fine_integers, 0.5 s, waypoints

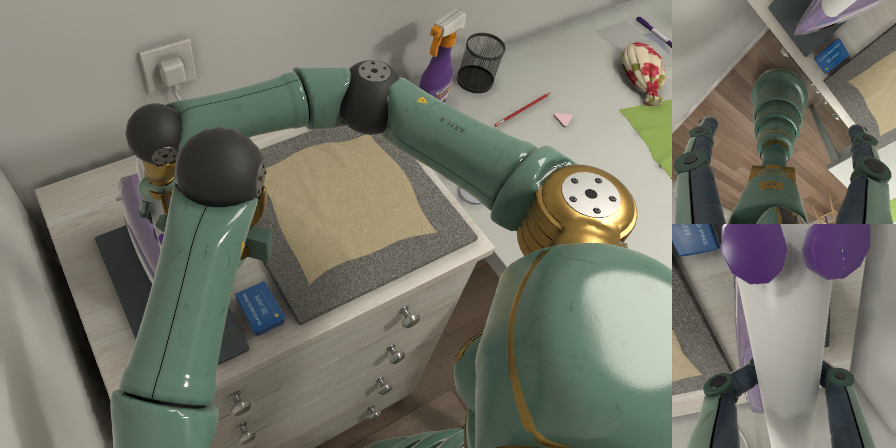R 525 -152 964, 13 0 -99, 77 63 10, 0, tips 0 -4 92, 0 2 92. L 358 -17 1108, 0 0 -100, 0 -100 0, 83, tips 0 50 96, 0 -49 97. Camera 216 251 1642, 10 -56 -82, -96 -27 6
52452,-15244,96385,12966,27266,861,0,0,-395,9225,0,171,9216,35816,-1663,110772,-31394,-2,38,8320,0,4966,9636,0,-4934,9671

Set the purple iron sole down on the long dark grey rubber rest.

54343,-13185,93506,11410,27926,889,0,0,2133,6995,0,-3102,5388,35741,-1696,110800,-31400,2,24,8320,0,4966,9636,0,-4934,9671
